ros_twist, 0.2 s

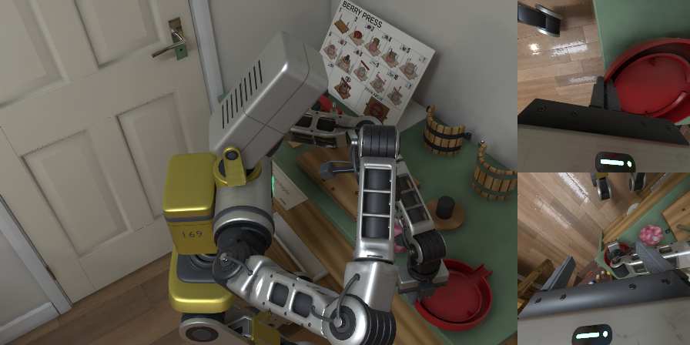R 302 -161 371, 0 0 -100, 0 100 0, 110. L 429 -129 31, -2 0 -100, 99 16 -2, 3. Base. Camera 166 -804 1198, -7 69 -72, 100 1 -9

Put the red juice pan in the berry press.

right_twist: {linear: {x: 0.000, y: 0.000, z: 0.000}, angular: {x: 0.00, y: 0.00, z: 0.00}}
right_gripper: {position: 0.110}
left_twist: {linear: {x: -0.004, y: 0.003, z: 0.123}, angular: {x: -0.01, y: -0.02, z: 0.00}}
left_gripper: {position: 0.000}
cmd_vel: {linear: {x: 0.000, y: 0.000}, angular: {z: 0.00}}
